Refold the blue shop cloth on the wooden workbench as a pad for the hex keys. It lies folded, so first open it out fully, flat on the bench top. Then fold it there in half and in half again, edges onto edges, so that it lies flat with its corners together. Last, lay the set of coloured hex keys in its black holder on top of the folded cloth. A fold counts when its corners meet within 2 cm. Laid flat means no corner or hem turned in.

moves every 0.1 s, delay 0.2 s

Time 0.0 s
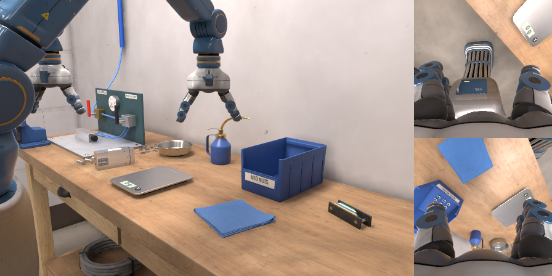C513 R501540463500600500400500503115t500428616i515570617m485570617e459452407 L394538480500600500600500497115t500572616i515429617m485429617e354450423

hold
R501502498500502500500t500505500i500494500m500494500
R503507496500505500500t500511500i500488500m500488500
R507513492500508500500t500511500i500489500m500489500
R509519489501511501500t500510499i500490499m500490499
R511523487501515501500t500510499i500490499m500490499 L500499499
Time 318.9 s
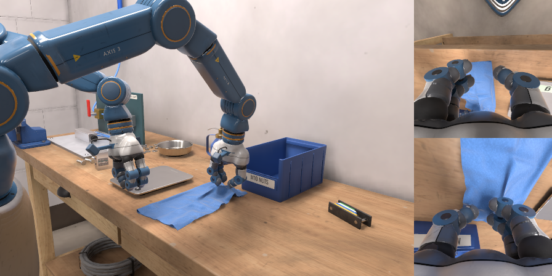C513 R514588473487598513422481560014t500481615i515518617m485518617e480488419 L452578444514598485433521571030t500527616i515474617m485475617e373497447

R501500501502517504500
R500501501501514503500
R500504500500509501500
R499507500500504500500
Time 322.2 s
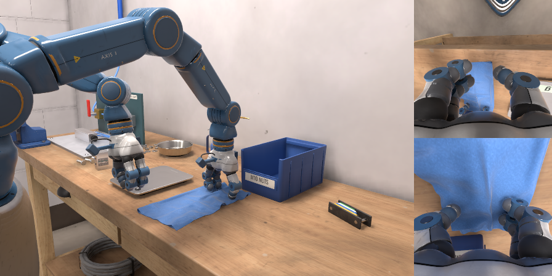C513 R511596478498600503442497582064t500453615i515539617m485539617e472492431 L452578444514598485433521571030t500527616i515474617m485475617e373497447

Rt500505501i500496500m500496500
Rt500510500i500493499m500493499
Rt500514498i500490498m500491498
Rt500511499
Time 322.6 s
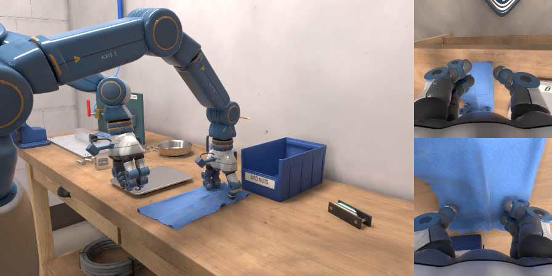C513 R510596478498600503442497582063t500453616i515538617m485538617e472492432 L452578444514598485433521571030t500527616i515474617m485475617e373497447

Ri500495500m500495500
Rt500498502i500506502m500505502
Rt500492502i500510502m500510502
Rt500491501
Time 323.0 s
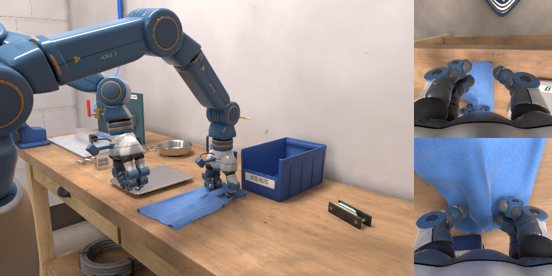C513 R510596478498600503442497582044t500465615i515531616m485531616e472492432 L452578444514598485433521571030t500527616i515474617m485475617e373497447

Rt500491500i500506500
hold
hold
hold
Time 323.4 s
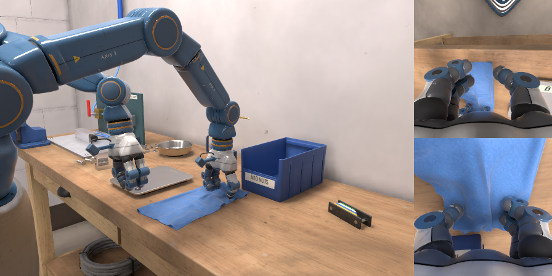C513 R510596478498600503442497582061t500456616i515540618m485540618e472492432 L452578444514598485433521571030t500527616i515474617m485475617e373497447

hold
Rt500500501
hold
Rt500499501i500503500m500503500
R500495500500500500500t500496500i500505500m500505500
R500487500t500499500i500499500m500499500
R500483499500499500500t500504500i500497500m500497500
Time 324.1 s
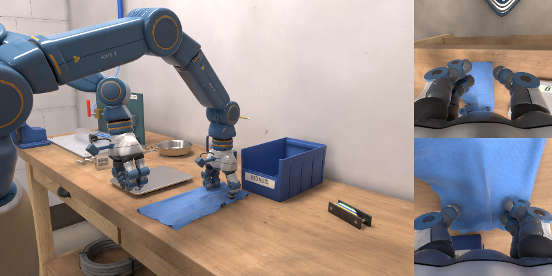C513 R510595478498600502442497582065t500454616i515542617m485542618e472491432 L452578444514598485433521571030t500527616i515474617m485475617e373497446

R499482498500497500500t500504500
R497486497500492500500t500504500
R495491496500487500500t500501500
R494493494500483500500t500507498i500493499m500493499
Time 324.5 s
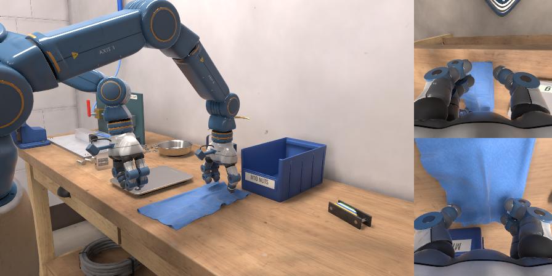C513 R510588478499600502439497579062t500456616i515541617m485540618e471486430 L452578444514598485433521571030t500527616i515474617m485475617e373497446

R494494493499482500500t500501500i500499500m500499500
R494493494499482499500t500501500m500501500
R493494494500482499500
R493494494500482500500
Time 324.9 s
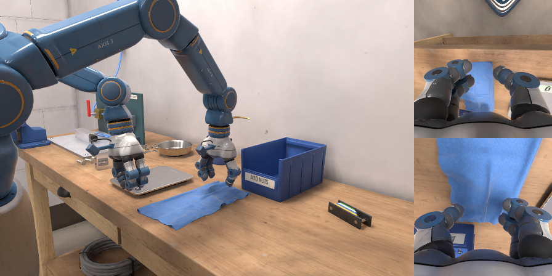C513 R507585475498600501421498561056t500459616i515538617m485537617e471482427 L452578444514598485433521571030t500527616i515474617m485475617e373497446

R494493493499482500500
R494493493500482499500
R493494494500482499500
R493493494499482500500
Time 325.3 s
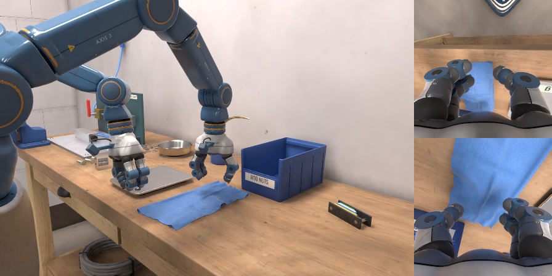C513 R504583473499600500407499536058t500459616i515539617m485539617e471477424 L452578444514598485433521571030t500527616i515474617m485475617e373497446

R494494493499482500500
R494495494500482500500
R494495494500482500500
R494496494500482500500
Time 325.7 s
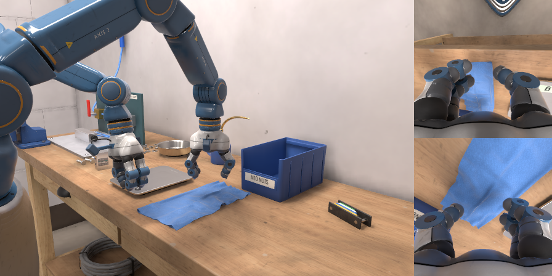C513 R501580470500600500400500509058t500459616i515539617m485539617e471474421 L452578444514598485433521571030t500527616i515474617m485475617e373497446

R495497494500482500500
R495498495500482500500e498495497
R495498495500483500500
R494498495500483500500
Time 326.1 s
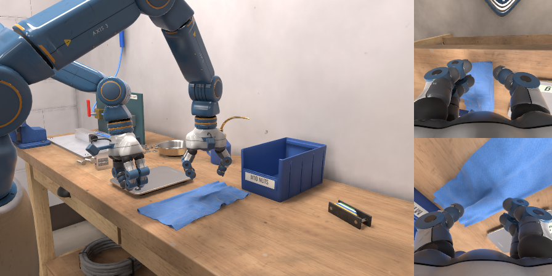C513 R499579468500600500402500480058t500459616i515539617m485539617e471471418 L452578444514598485433521571030t500527616i515474617m485475617e373497447

R495498495500482500500
R495498494500482500500
R494497495500482500500
R494498494500482500500
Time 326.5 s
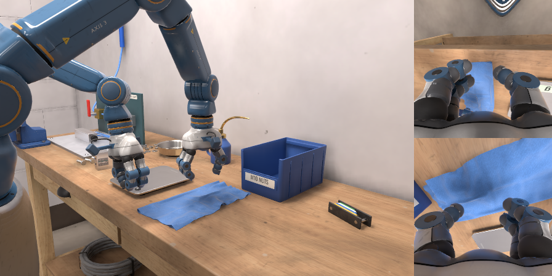C513 R496578466500600500411500454058t500459616i515539617m485539617e471470416 L452578444514598485433521571030t500527616i515474617m485475617e373497447

R495498495500483500500
R496498495500486500500
R497498497500490501500
R498499498500494500500
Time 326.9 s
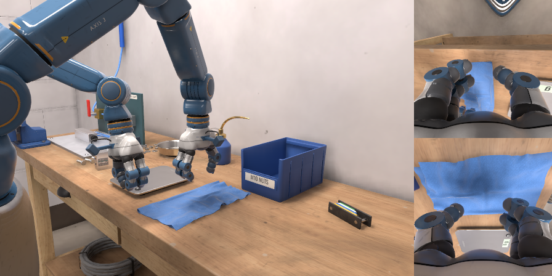C513 R494577463500600500427500432058t500459616i515539617m485539617e471468413 L452578444514598485433521571030t500527616i515474617m485475617e373497447

R499500499500498500500
hold
hold
R502508499
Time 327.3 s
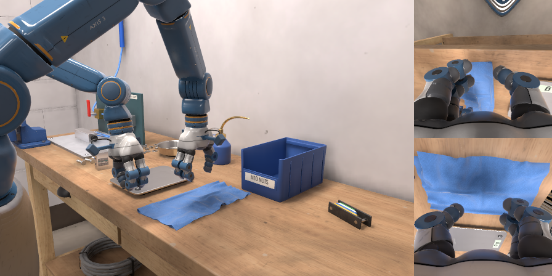C513 R493577463500600500432500427058t500459616i515539617m485539617e471468412 L452578444514598485433521571030t500527616i515474617m485475617e373497447

R504517499
R506525498
R506528497500500499500
R505524498
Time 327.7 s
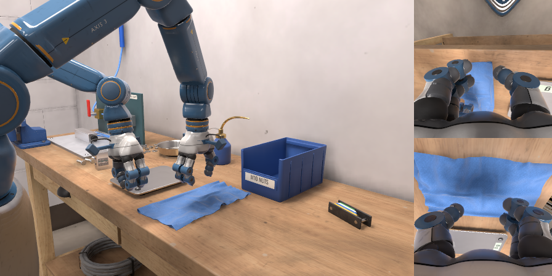C513 R494582463500600500432500427058t500459616i515539617m485539617e474472415 L452578444514598485433521571030t500527616i515474617m485475617e373497447

R502518499
R501514499
R500512499
R500507500
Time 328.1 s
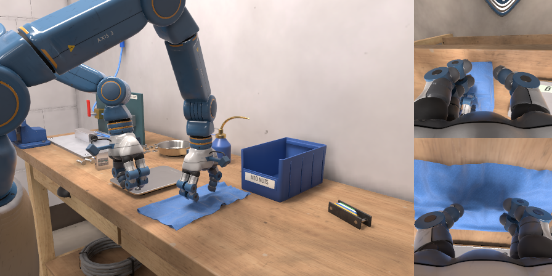C513 R496592462501600500432500427058t500459616i515539617m485539617e476478418 L452578444514598485433521571030t500527616i515474617m485475617e373497446

hold
hold
hold
R500500499
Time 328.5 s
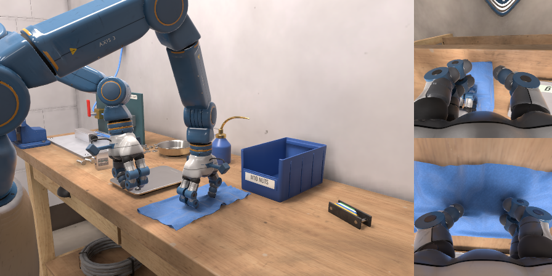C513 R496595462501600500432500427058t500459616i515539617m485539617e476479418 L452578444514598485433521571030t500527616i515474617m485475617e373497447

R500501500
R500502500
hold
hold
R500501499
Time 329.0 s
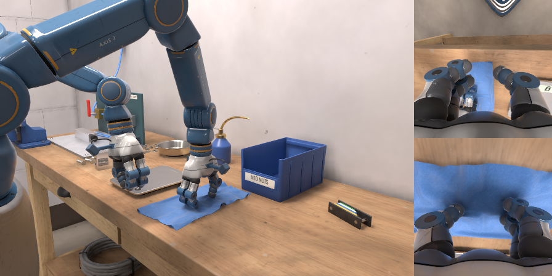C513 R496596462501600500432500427058t500459616i515539617m485539617e476480419 L452578444514598485433521571030t500527616i515474617m485475617e373497447

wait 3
R500500500t500501500
R500501500t500507499i500495499m500495499
R500502500t500514497i500489498m500489498
Rt500517495i500486497m500485497
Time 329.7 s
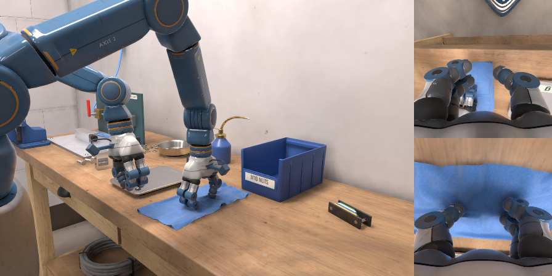C513 R496596462501600500432500427058t500459616i515539617m485539617e476480419 L452578444514598485433521571030t500527616i515474617m485475617e373497447

R500502499
Rt500506499i500493499m500493499
R500501500t500500501i500497500m500498500
R500501500t500498502i500500501m500500501
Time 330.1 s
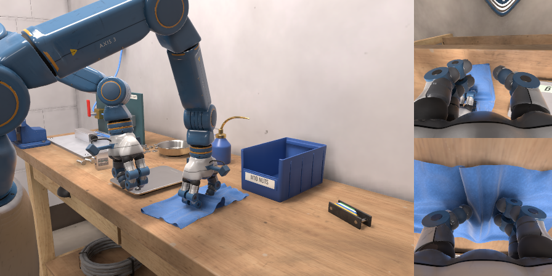C513 R496597462501600500432500427029t500475612i515527615m485527615e477481419 L452578444514598485433521571030t500527616i515474617m485475617e373497447

R500502500t500497502
Rt500497502i500502501m500502501
Rt500496502
Ri500502502m500502502
Rt500496502m500502502
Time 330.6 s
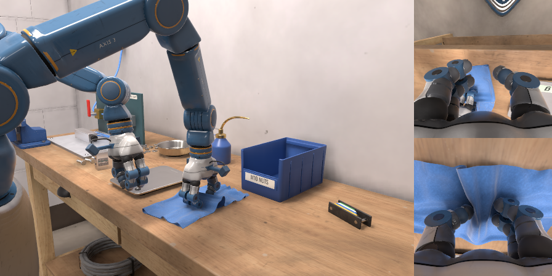C513 R496597462501600500432501427030t500474614i515526616m485526616e477481419 L452578444514598485433521571030t500527616i515474617m485475617e373497447

Rt500495502i500504501m500504501
Rt500493502i500506501m500506501
R499503500i500507501m500506501
Rt500493501i500507501m500506501
Rt500493501i500506501m500506501
R500503499t500499501i500501501m500501501
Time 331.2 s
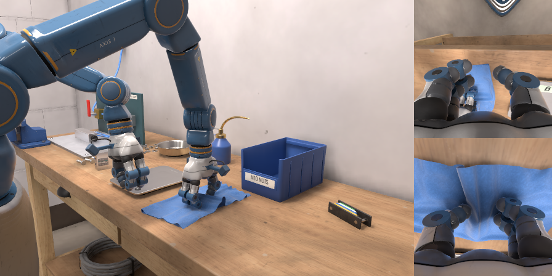C513 R496596462501600500432501427038t500470615i515530617m485530616e476480419 L452578444514598485433521571030t500527616i515474617m485475617e373497446

Rt500506499i500495499m500496499
R500502499t500513496i500490497m500491497
Rt500516494i500487496m500487496
Rt500511495i500491497m500491497
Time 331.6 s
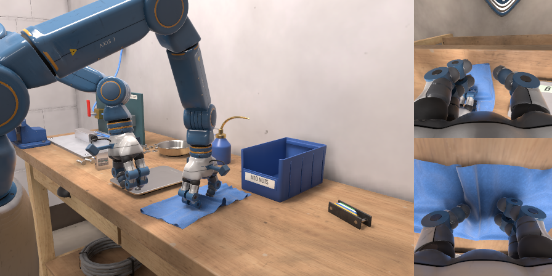C513 R496596462501600500432501427033t500473614i515527616m485528616e476481419 L452578444514598485433521571030t500527616i515474617m485475617e373497447

Rt500504499i500496499m500496499
Rt500498502i500500501m500500501
Rt500496503i500502502m500502502
Rt500495503i500503502m500503502
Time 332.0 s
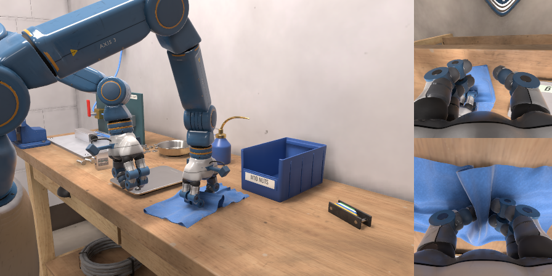C513 R496597462501600500432500427016t500482611i515520614m485520614e477481419 L452578444514598485433521571030t500527616i515474617m485475617e373497447

Rt500496503i500503502m500503502
Rt500496503
hold
Ri500502501m500502501
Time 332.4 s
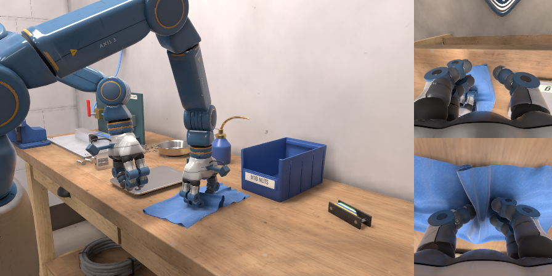C513 R496596462501600500432501427022t500478614i515522616m485523616e477481419 L452578444514598485433521571030t500527616i515474617m485475617e373497447

Rt500499501i500501501m500500501
R500502500t500501500i500498500m500498500
Rt500503499i500496499m500496499
R500503499
Rm500498500
Rt500500501i500500501
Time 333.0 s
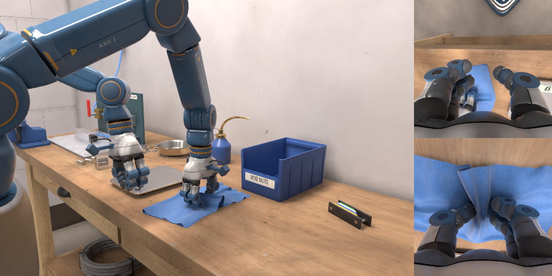C513 R496597462501600500432501427019t500480614i515521616m485521616e477481419 L452578444514598485433521571030t500527616i515474617m485475617e373497446

Rt500498501i500501501m500501501
R500503500
Rt500499501m500500501
Rt500503499i500497499m500497499
R500502499t500508496i500493497m500493497
Rt500509496i500493497m500493497
R500502500t500508496i500493497m500493497
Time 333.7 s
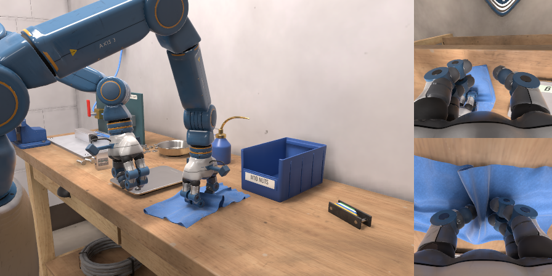C513 R496597462501600500432500427013t500483613i515518615m485518615e477481419 L452578444514598485433521571030t500527616i515474617m485475617e373497446

Rt500507497i500494497m500494497
Ri500495498m500495498
R500501500i500496498
Rt500503499i500496499m500497499
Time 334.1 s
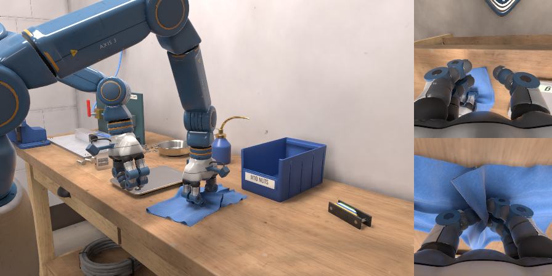C513 R496597462501600500432500427000t500491609i515511612m485511612e477481419 L452578444514598485433521571030t500527616i515474617m485475617e373497447

R500501499t500502499i500497499
Rt500501500i500498500m500498500
Ri500499500
Rt500500501m500499500
R500502500t500499501i500500501m500500501
Rt500501500i500499500m500499500
Rt500505498i500496498m500496498
R500502499t500505497i500495498m500495498
Rt500505497
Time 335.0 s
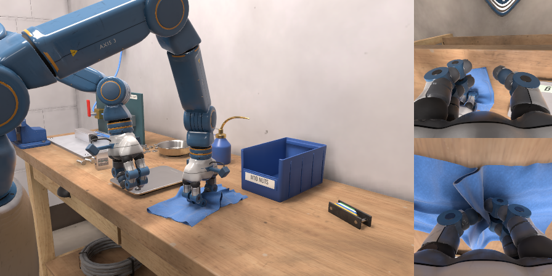C513 R496597462501600500432501427000t500491610i515510613m485510613e477481419 L452578444514598485433521571030t500527616i515474617m485475617e373497447

Ri500495497m500495497
Rt500506497i500495497m500495497
R500501500
hold
Rt500506496i500494497m500494497
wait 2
R501492499
R502483497
R504477494i500494496m500493496
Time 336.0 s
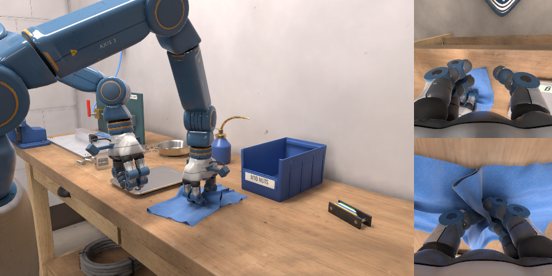C513 R496597462501600500432500427000t500492611i515509614m485510614e476480419 L452578444514598485433521571030t500527616i515474617m485475617e373497446

R506475492
R507478493
R506484494
R503491496t500506496
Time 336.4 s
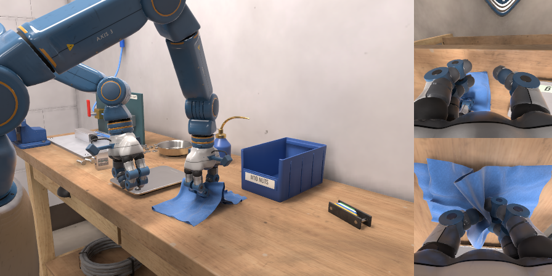C513 R499587459501600500432501427000t500492611i516509614m484509614e475473413 L452578444514598485433521571030t500527616i515474617m485475617e373497447

hold
hold
hold
Ri499494496
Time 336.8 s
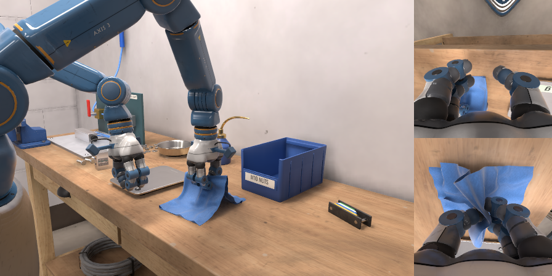C513 R500584458501600500432500427000t500492611i516509614m484509614e475472412 L452578444514598485433521571030t500527616i515474617m485475617e373497447

hold
R501498500
R502493498501501500500
R503487496501503500500
R504480494500505500500
R505475492500506501500
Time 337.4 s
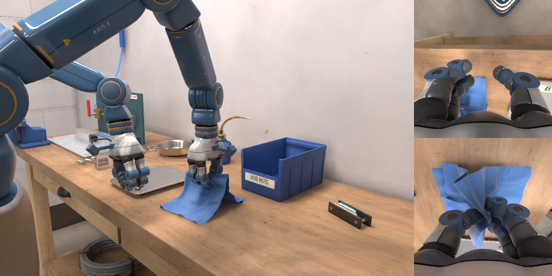C513 R501581457501600501430501428000t500492611i516509614m484509614e475470410 L452578444514598485433521571030t500527616i515474617m485475617e373497447

R507472491500506501500
R508472489500507500500
R509477488500510500500
R510484486500514501500
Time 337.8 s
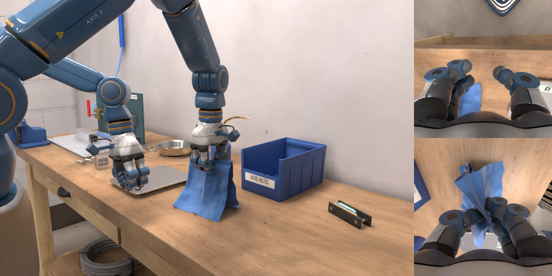C513 R503569453500600501424501435000t500492611i516509614m484509614e472463404 L452578444514598485433521571030t500527616i515474617m485475617e373497446

R511490485500516501500
R512493484499517500500
R512494483499518500500
R512494483500518500500
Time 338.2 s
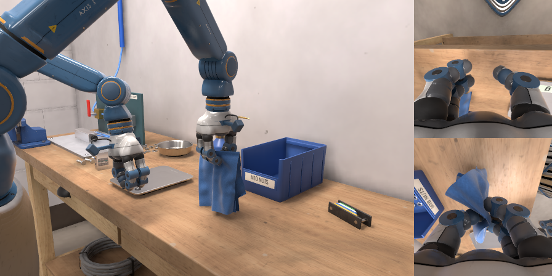C513 R508564447500600500411500455000t500492611i516509614m484509614e470460400 L452578444514598485433521571030t500527616i515474617m485475617e373497447

R512495482500517500500
R512495483500517500500t500506496
R512494483500518500500
R512495483500518500500
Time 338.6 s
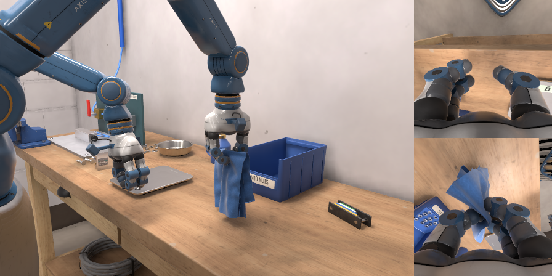C513 R514561439500600500402500481000t500492611i516509614m484509614e470458397 L452578444514598485433521571030t500527616i515474617m485475617e373497447

R513496482500517499500
R514498481500517499500
R516499480499517499500
R517500479499517498500
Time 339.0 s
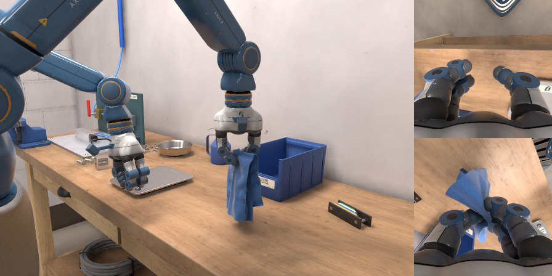C513 R519560431501600500400501509000t500492611i516509614m484509614e470458394 L452578444514598485433521571030t500527616i515474617m485475617e373497447

R517501480499517498500
R517501479499517498500
R517501479499517498500
R517501479499518498500
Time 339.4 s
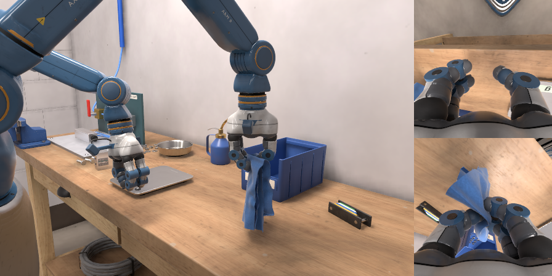C513 R527560422503600498406504535000t500492611i516509614m484509614e471459393 L452578444514598485433521571030t500527616i515474617m485475617e373497447

R517502479499518498500
R517502479500517498500
R515501480500516498500
R514500482499514498500
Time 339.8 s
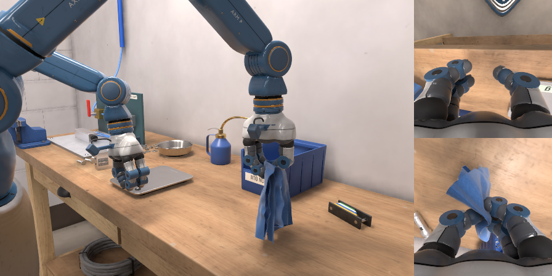C513 R535561412505600496419506559000t500492611i516509614m484509614e474461392 L452578444514598485433521571030t500527616i515474617m485475617e373497447

R511500486499511499500
R508500491500508499500
hold
R501500499500501500500
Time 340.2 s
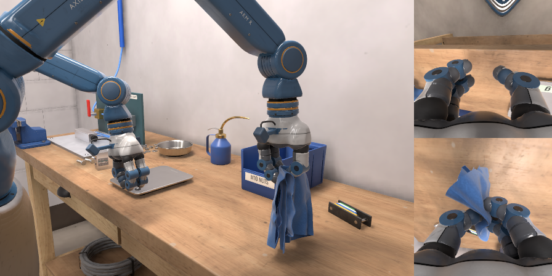C513 R540561406506600494431508572000t500492611i516509614m484509614e475462392 L452578444514598485433521571030t500527616i515474617m485475617e373497447

hold
hold
hold
hold
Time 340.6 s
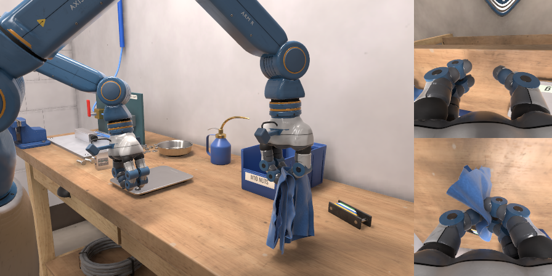C513 R540561406506600494432508573000t500492611i516509614m484509614e476463392 L452578444514598485433521571030t500527616i515474617m485475617e373497447

hold
hold
hold
hold
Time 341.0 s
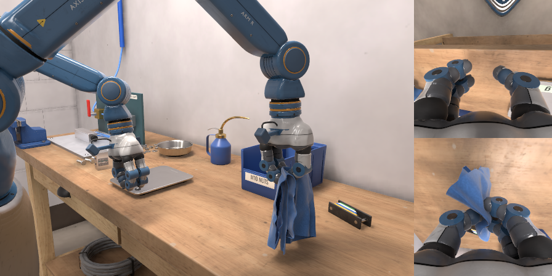C513 R540561406506600494432508573000t500492611i516509614m484509614e476463392 L452578444514598485433521571030t500527616i515474617m485475617e373497447

hold
hold
hold
hold
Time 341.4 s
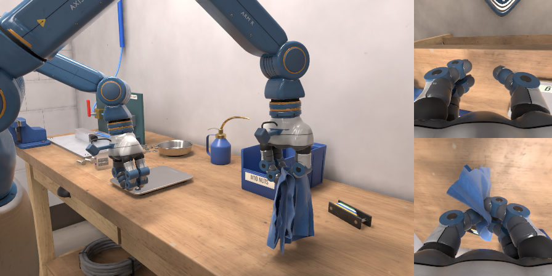C513 R540561406506600494432508573000t500492611i516509614m484509614e476463392 L452578444514598485433521571030t500527616i515474617m485475617e373497447

hold
hold
hold
hold
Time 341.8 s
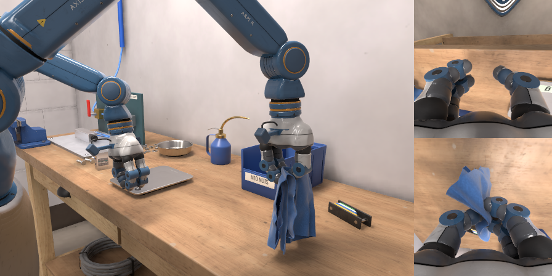C513 R540561406506600494432508573000t500492611i516509614m484509614e476463392 L452578444514598485433521571030t500527616i515474617m485475617e373497447

hold
hold
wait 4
R498498500500501500500 L500498499500497499500t500503500i500497500m500497500
R497497501500502500500 L500496498500494498500
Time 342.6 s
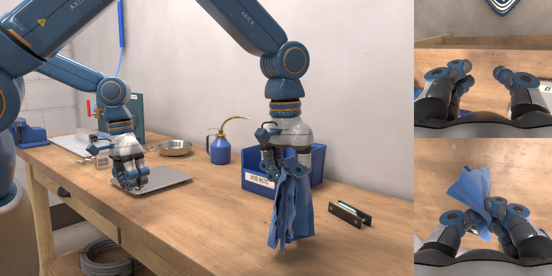C513 R540561406506600494432508573000t500492611i516509614m484509614e476463392 L452578444514598485433521571030t500527616i515474617m485475617e373497447

R497496502500502501500 L500494498500491497500
R496496502501503501500 L500492497500488497500
R495495503501504500500 L501491497500485496500
R494494503501504500500 L501489496500483496500
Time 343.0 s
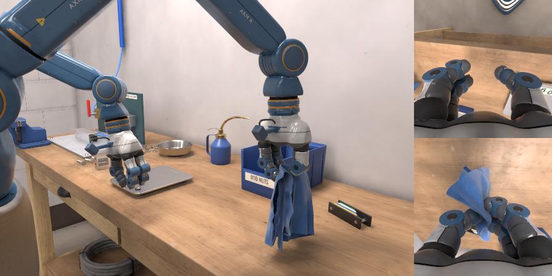C513 R538560407505600495435507575000t500492611i516509614m484509614e475462392 L453576443520597487425524561035t500530616i515472617m485472617e370493446

R493494503501504501500 L501489496499483495500
R494493504501505501500 L501489496499483495500
R494493504501505501500 L501489495500482495500
R493493504501505501500 L501489495500482495500
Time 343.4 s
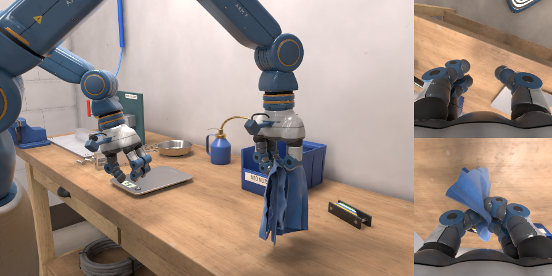C513 R536557408504600496440506580000t500492611i516509614m484509614e473459391 L453571442530595493413530539036t500530616i515472617m485472617e368484444

R492492504501505501500 L500489496500482495500
R492492504501505501500 L500489496500482495500
R493493504501506501500 L501489496500483495500
R493493504501506501500 L502490495499483495500
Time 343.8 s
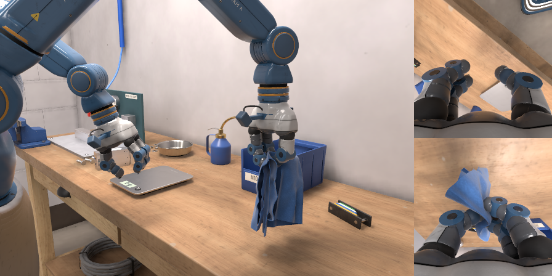C513 R532554410502600497446504584000t500492611i516509614m484509614e470457391 L453566440538592503408537514036t500530616i515472617m485472617e368473437

R493492504501505501500 L503493494496484494500
R492492504501505501500 L503496494493487492500
R492493505501506501500 L503498493491488491500
R492494506501506501500 L504499493490489490500
